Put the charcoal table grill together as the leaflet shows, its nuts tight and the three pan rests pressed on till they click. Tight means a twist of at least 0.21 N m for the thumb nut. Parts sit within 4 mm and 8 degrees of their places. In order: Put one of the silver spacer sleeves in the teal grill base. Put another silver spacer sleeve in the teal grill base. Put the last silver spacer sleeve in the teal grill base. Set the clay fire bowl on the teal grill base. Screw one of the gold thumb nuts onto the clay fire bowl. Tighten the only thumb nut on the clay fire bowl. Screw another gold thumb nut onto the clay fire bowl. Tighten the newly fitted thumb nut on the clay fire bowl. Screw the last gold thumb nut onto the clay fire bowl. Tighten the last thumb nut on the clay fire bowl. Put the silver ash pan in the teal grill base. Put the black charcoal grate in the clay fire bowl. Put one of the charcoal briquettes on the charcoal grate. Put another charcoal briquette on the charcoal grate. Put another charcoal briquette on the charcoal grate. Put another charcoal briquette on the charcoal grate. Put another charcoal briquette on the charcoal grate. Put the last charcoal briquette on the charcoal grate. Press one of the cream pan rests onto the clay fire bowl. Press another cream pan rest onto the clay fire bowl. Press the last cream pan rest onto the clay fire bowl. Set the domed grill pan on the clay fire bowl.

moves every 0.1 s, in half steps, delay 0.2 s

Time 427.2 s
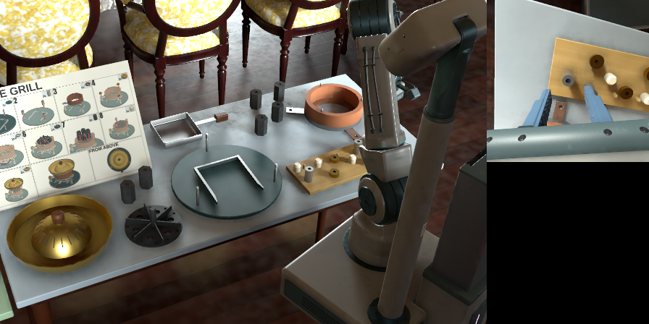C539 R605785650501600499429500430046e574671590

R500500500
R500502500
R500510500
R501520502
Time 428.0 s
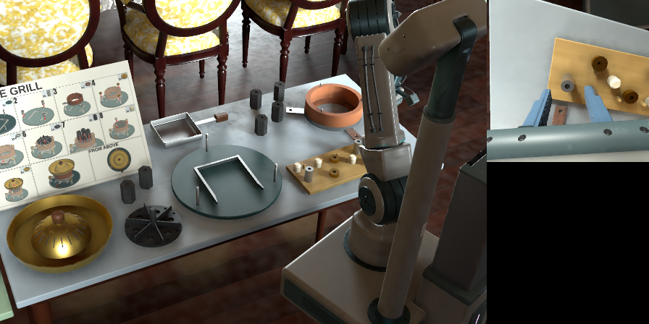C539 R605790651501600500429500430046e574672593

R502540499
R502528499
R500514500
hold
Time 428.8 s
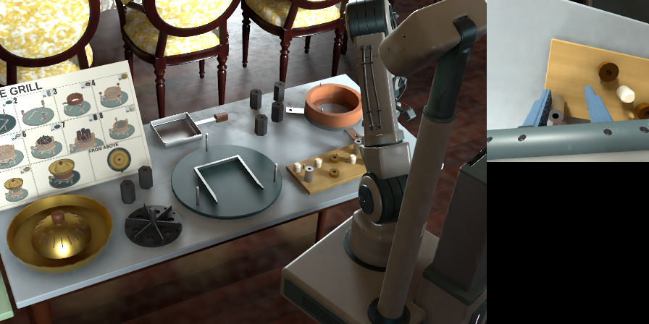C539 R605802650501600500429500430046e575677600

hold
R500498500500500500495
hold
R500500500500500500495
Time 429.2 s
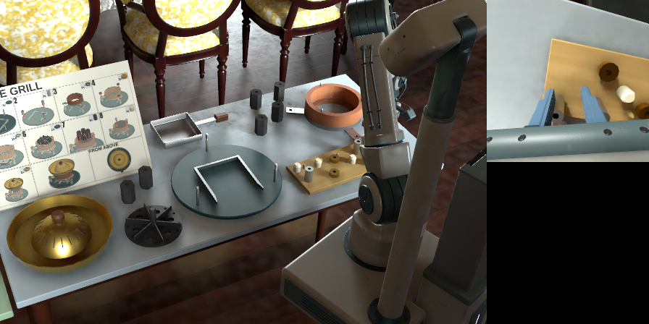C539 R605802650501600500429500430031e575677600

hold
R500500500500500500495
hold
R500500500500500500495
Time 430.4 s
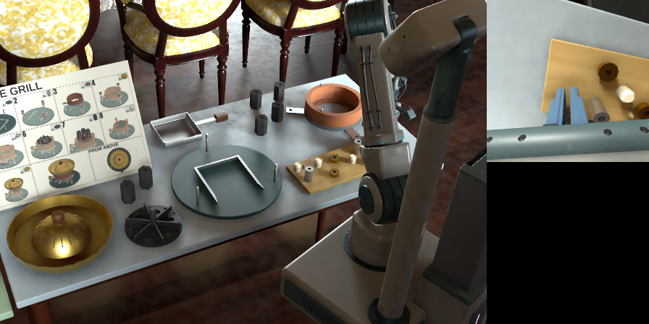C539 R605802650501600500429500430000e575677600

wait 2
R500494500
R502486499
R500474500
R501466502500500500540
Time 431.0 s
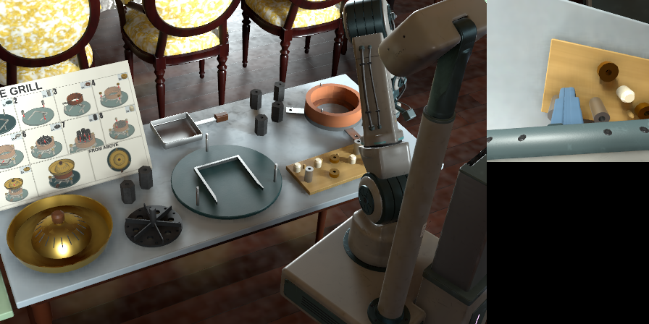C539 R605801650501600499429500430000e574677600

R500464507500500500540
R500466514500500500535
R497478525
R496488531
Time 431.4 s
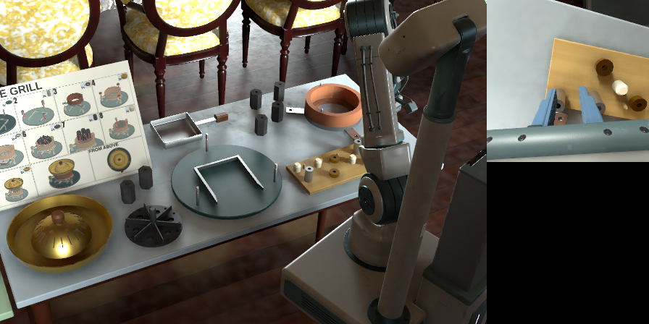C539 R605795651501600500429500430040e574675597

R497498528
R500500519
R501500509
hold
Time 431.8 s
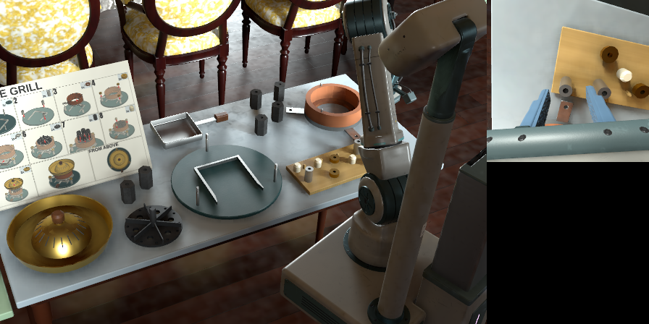C539 R604792656501600499429500430050e573676598

hold
hold
R500506500
R500514500
R501524497
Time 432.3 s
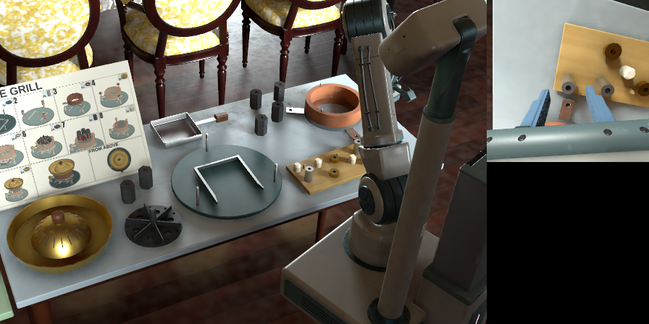C539 R605792658501600500429500430050e573676598

R501530497
R499534498
R500534500
R500526500
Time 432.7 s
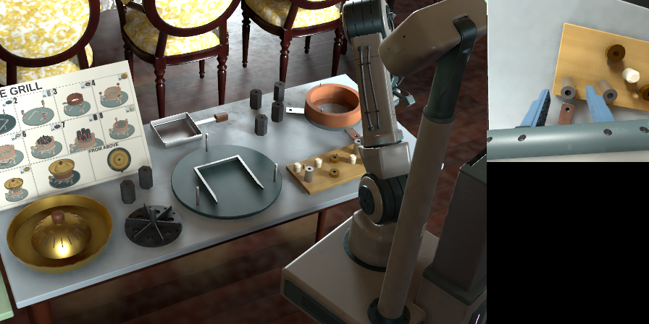C539 R605796657501600499429500430050e574678601

R500518500
hold
R500504500
hold
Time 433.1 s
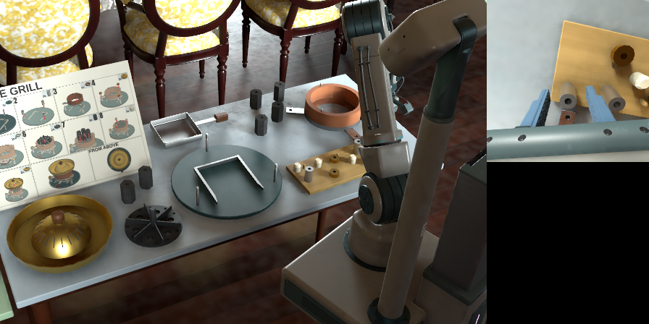C539 R604802657501600500429500430050e574681604

hold
R500500500502498499495
hold
R500498500500500500500
R500498500500500500495
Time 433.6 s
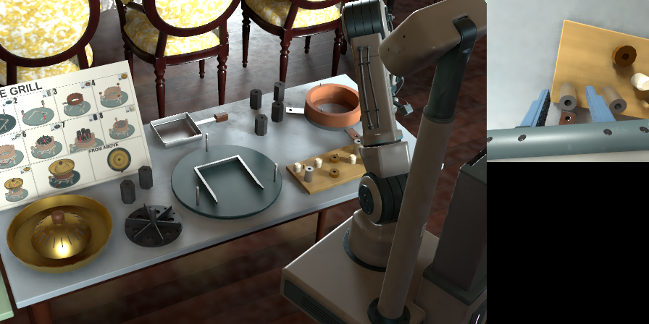C539 R604802657501600500430501429045e574681604

R502500499500500500500
R500500500500500500495
R500500500
R500500500500500500495
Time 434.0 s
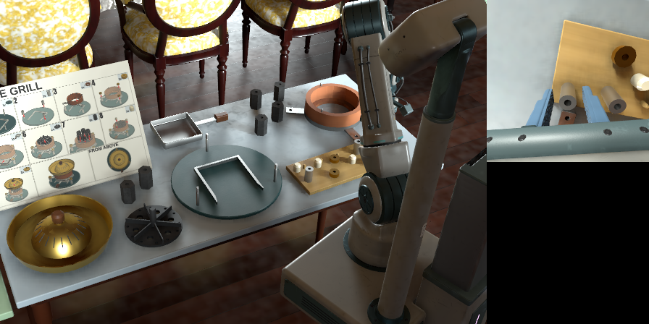C539 R605802657501600500430501429035e574681604

hold
R500500500500500500495
hold
R500500500500500500495
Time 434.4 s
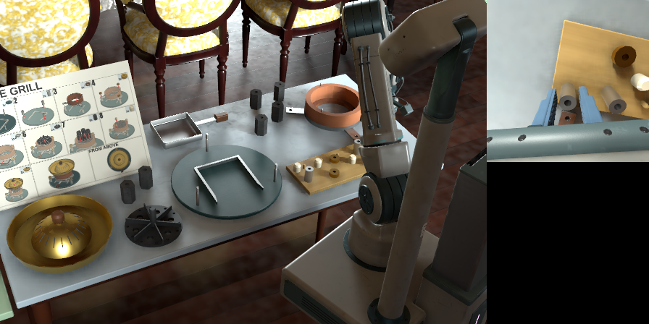C539 R605802657501600500429501429025e574681604

hold
R500500500500500500495
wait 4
R500488500
R500474500e491490486
R500448500
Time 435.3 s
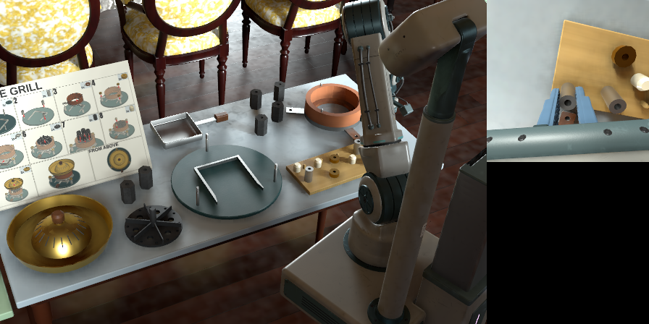C539 R604802657501600500429501429021e574681604

R496426498
R493408497
R481406496
R448432493
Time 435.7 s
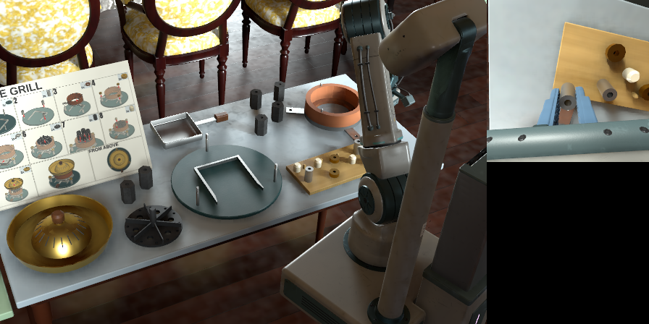C539 R604793657501600500430501429021e573676598

R415464490
R396488490
R393496492
R393500492e456502478
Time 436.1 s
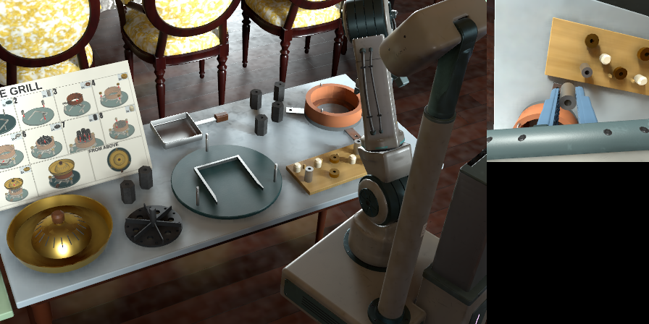C539 R595778656501600500429501429021e570670587

R392502490
R389502489
R392502490498502501500
R392502490
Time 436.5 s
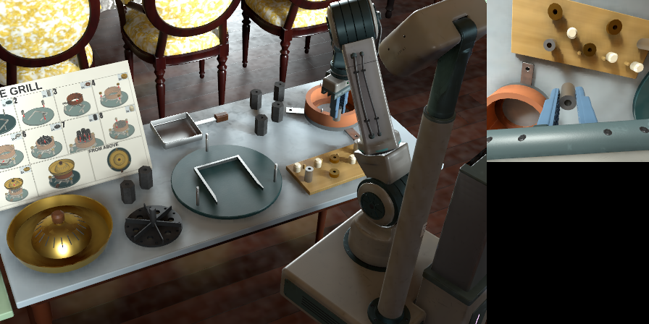C539 R572778654501600500430501429021e562670582

R390502491
R389498489
R391498488
R395498488
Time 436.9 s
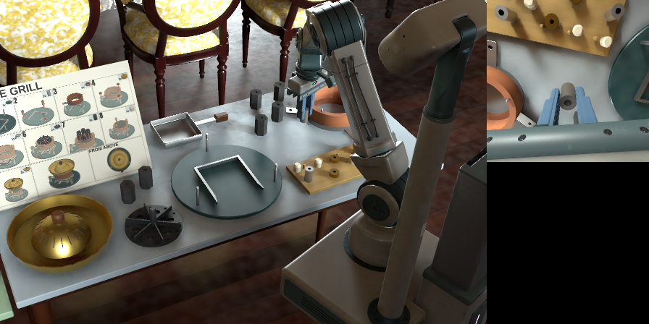C539 R549779652501600499429500430021e554671579

R398498489
R396500490
R393502492e448528493
R393504492
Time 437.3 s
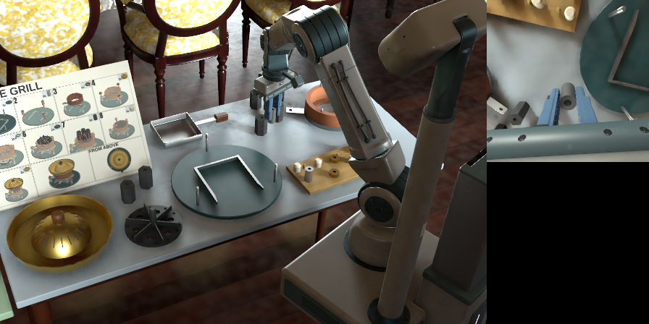C539 R527778650501600499429500430021e545675577

R392504490
R391502488
R392502490
R410514493
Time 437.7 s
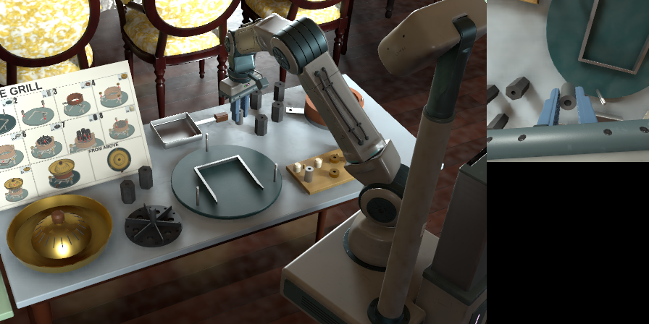C539 R505779648501600499429500430021e535681576

R437526497
R468530499
R493526500
R503516501
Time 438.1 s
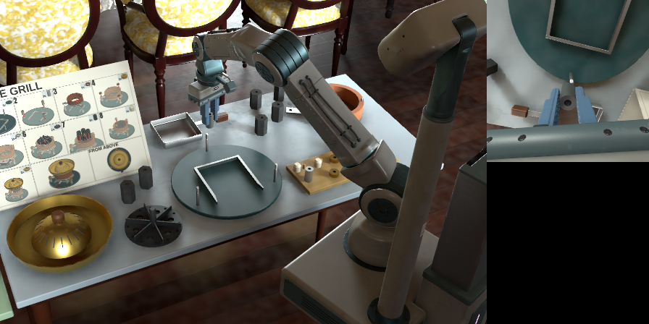C539 R486782646502600499429500430021e526689577

hold
hold
hold
R503498498
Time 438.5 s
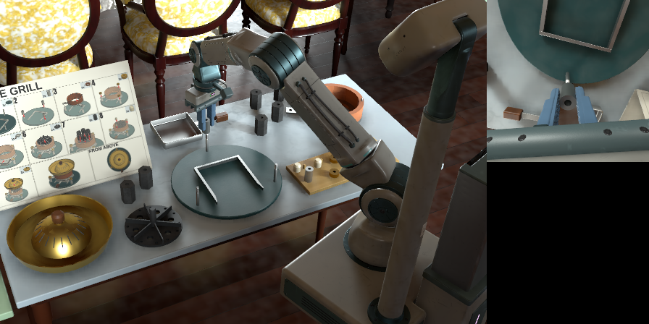C539 R485786646501600499429500430021e525691578

R503500498
R503502498
R503504498
R503502498
hold
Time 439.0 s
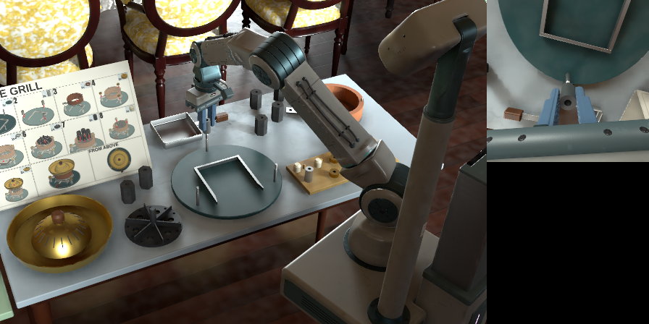C539 R485786646501600499429500430021e525690577

hold
hold
R500504500
R498510501
R498514501
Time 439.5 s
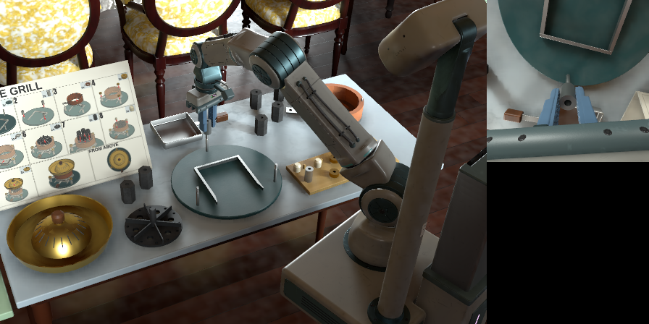C539 R486786646501600499429500430021e525690577

R500514500
R502514499
R500512500
R500508500
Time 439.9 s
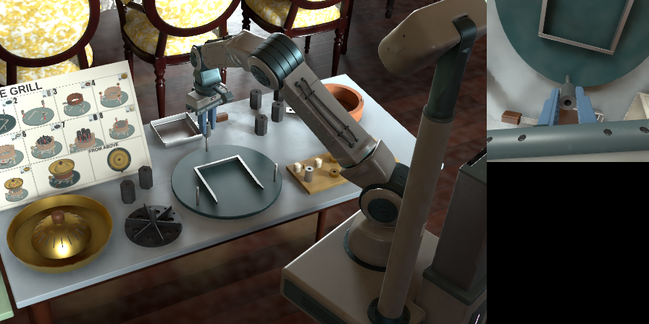C539 R486789646501600499429500430021e525691578

hold
R500500500
hold
R500500500
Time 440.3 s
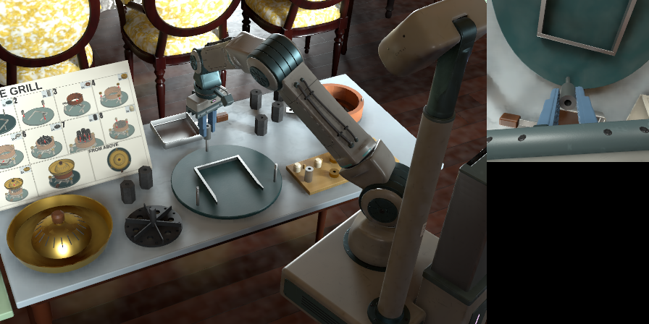C539 R486791646501600499429500430021e524692578

R500502500
R500508500
R500516500
R500524500
R498528501e487516501
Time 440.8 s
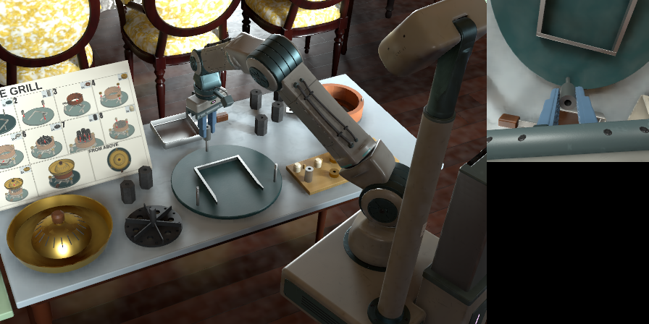C539 R485792646501600499429500430021e524692579

R500530500
R500532500
R501530502
R501522502
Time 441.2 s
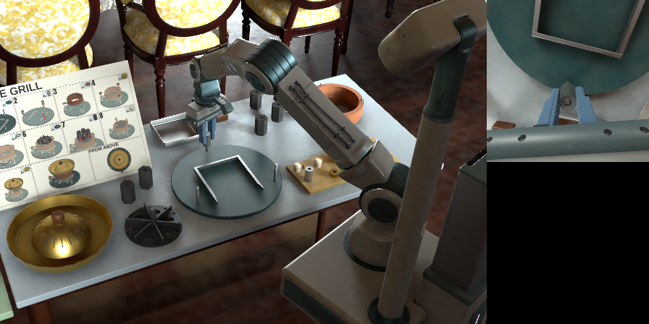C539 R485798646501600499429500430021e522695579

R500512500
hold
R500500500
hold
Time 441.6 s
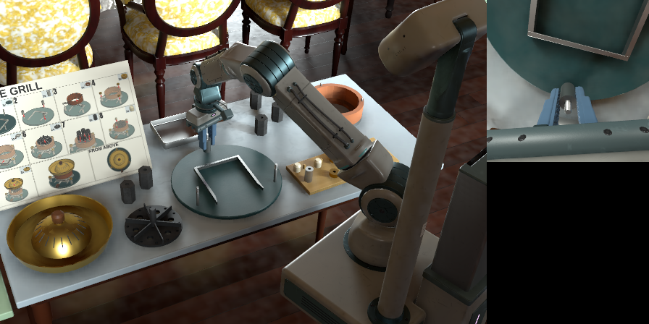C539 R485802646501600499429500430021e521697580

hold
R500500500500500500525
hold
hold
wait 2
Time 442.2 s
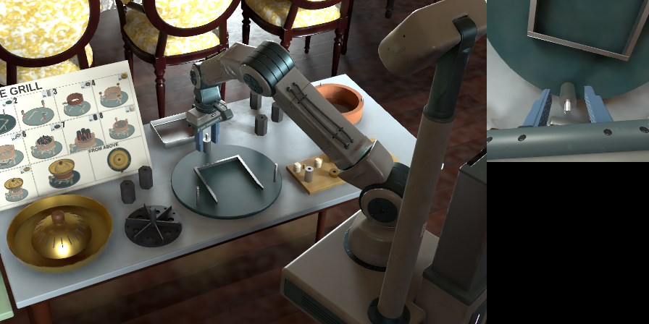C539 R485802646501600499429500430046e521697580

hold
R500488500
R502474499
R500450500
R503430501
R514414503
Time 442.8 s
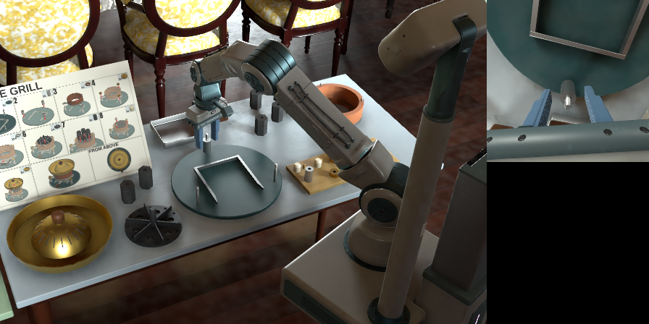C539 R486799646501600499429500430046e521696580

R537416503
R568444502
R593476501
R604496500e542462492
